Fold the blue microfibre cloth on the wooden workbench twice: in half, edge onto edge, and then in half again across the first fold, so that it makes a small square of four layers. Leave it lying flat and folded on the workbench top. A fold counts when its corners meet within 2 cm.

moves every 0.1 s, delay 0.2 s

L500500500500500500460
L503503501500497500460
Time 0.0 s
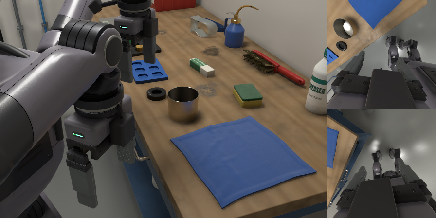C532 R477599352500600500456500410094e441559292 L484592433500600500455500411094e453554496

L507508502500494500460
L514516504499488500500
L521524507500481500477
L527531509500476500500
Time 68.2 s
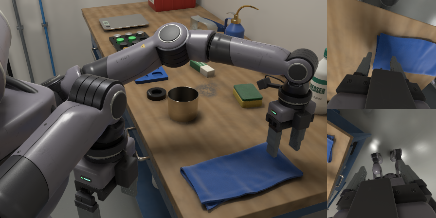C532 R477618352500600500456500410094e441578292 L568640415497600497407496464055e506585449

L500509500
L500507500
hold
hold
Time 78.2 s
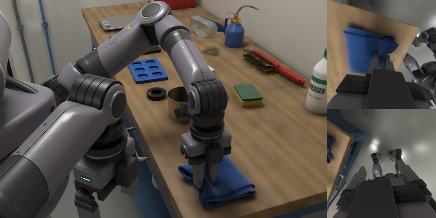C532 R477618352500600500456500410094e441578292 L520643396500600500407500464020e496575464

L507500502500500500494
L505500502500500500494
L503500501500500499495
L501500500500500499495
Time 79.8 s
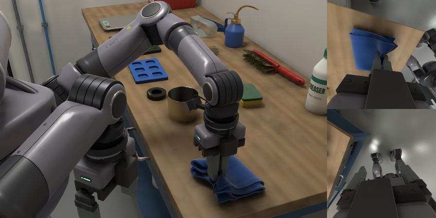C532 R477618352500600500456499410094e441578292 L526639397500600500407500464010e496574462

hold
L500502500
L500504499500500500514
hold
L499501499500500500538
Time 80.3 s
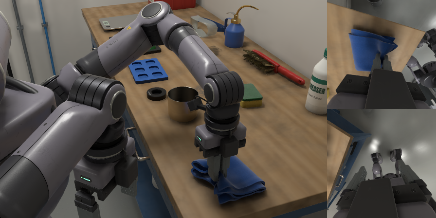C532 R477618352500600500456500410094e441578292 L526640397500600500407500464010e496574462

L495500498
L492500497500500499540
L490500496500500499523
L488500496
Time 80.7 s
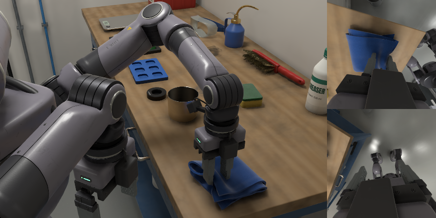C532 R477618352500600500456499410094e441578292 L525641396500600500407500463058e496574462

L488500495
L489499496
L491495496
L493490497
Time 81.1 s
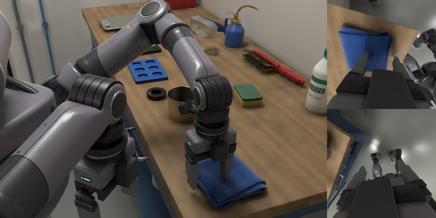C532 R477618352500600500456500410094e441578292 L520641394501600500407501463070e495573462

L494484498
L496479499
L498474499
L499472499
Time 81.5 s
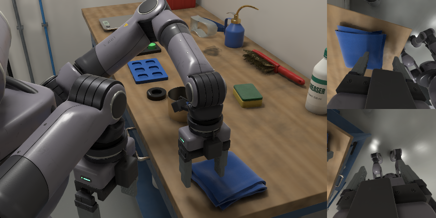C532 R477618352500600500456499410094e441578292 L517634394501600500407501463070e494570462

L501470496
L504469493
L507468490
L508470490e501492485
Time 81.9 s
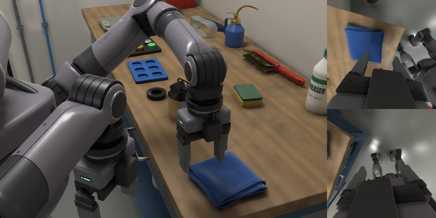C532 R477618352500600499456499410094e441578292 L517623392501600500407500464070e492566460

L508476491
L506484493
L503492496
hold
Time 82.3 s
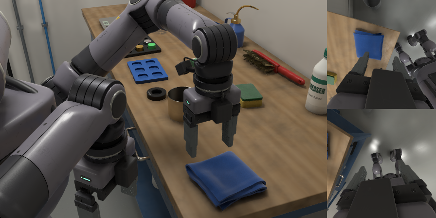C532 R477618352500600499456499410094e441578292 L520612388500600500407500464070e492563455

hold
hold
hold
hold
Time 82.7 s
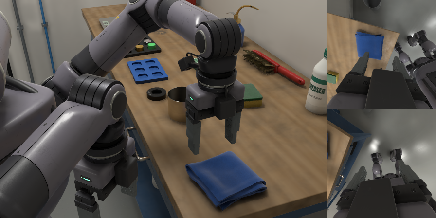C532 R477618352500600500456499410094e441578292 L521611388500600500407500464070e492563454

hold
hold
hold
hold
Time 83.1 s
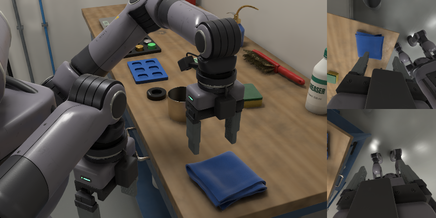C532 R477618352500600500456500410094e441578292 L521611388500600500407500464070e492563454

hold
hold
hold
hold
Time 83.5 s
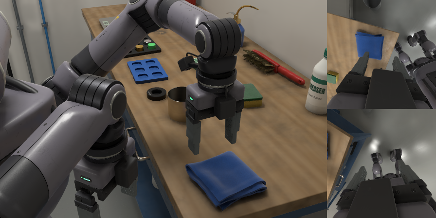C532 R477618352500600500456500410094e441578292 L521611388500600500407500464070e492563454

done
